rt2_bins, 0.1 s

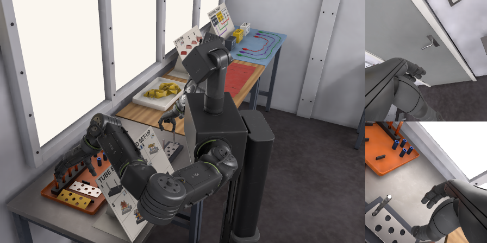R 152 -508 1005, 0 0 -100, 91 -41 0, 42, tips 13 12 104, 20 67 105, 5 66 105, -8 34 56, -18 33 50. L 493 165 1297, 0 0 -100, -100 0 0, 81, tips 13 10 103, 18 -89 104, 3 -90 105, -11 -90 102, -24 -88 86. Base. Camera 319 1102 2071, -13 -84 -53, -99 12 4

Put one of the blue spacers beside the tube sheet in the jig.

0 136 127 128 128 128 135 122 128 128 128 128 128 128 128 128 128 128 128 128 128 128 128 128 128 128 128 128 128 0 128 128 128 128 128 128 128 128 128 128 128 128 128 128 128 128 128 128
